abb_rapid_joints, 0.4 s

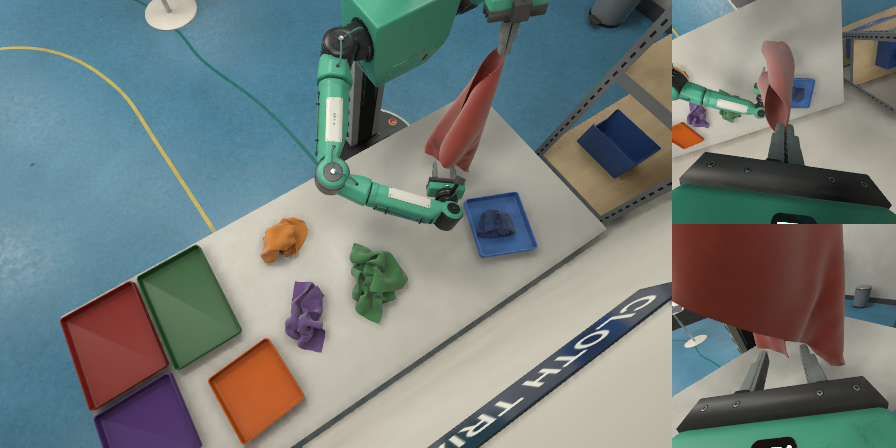R joints 75 36 -88 81 153 -95 -100, 511 -106 942, -76 59 -26, 61 79 0, 45. L joints 139 4 -86 69 121 -107 -139, 485 -67 1397, 26 0 -97, 48 87 13, 2. Torso joints 585. Base. Camera 846 -719 2015, -31 17 -94, 52 85 -1
T_ROB_R: MoveAbsJ [74.7,36.4,-87.6,80.5,152.8,-94.9,-100.4], vmax, fine, tool0;
T_ROB_R: g_MoveTo 45.5;
T_ROB_L: MoveAbsJ [139.5,4.2,-85.8,68.9,120.6,-107.2,-139.0], vmax, fine, tool0;
T_ROB_L: g_MoveTo 1.8;
Set_torso [585.0];
Set_base [0.0,0.0,0.0];

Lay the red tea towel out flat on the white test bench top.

T_ROB_R: MoveAbsJ [70.4,37.3,-84.0,86.5,149.5,-90.8,-97.5], vmax, fine, tool0;
T_ROB_L: MoveAbsJ [139.4,4.3,-85.8,69.3,120.6,-107.1,-138.9], vmax, fine, tool0;
T_ROB_L: g_MoveTo 0.0;
Set_torso [586.9];
Set_base [0.1,0.0,0.0];
